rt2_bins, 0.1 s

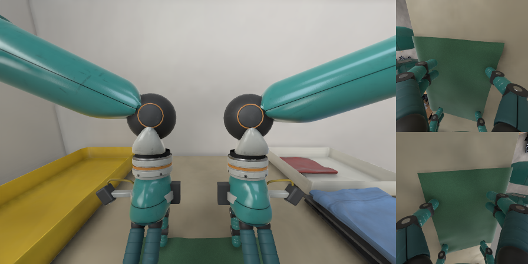R 365 -76 28, -22 0 -98, -98 -1 22, 90, tips 0 -54 145, 12 53 147, -12 53 147. L 366 70 29, -22 0 -98, 98 0 -22, 90, tips 0 54 145, 12 -53 146, -12 -53 147. Base. Head 0 14. Camera 200 0 289, 97 0 -25, 0 -100 0

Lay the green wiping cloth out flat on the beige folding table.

0 133 129 128 128 128 128 66 128 128 128 128 128 128 128 128 128 133 128 128 128 128 128 69 128 128 128 128 128 128 128 128 128 128 128 128 128 128
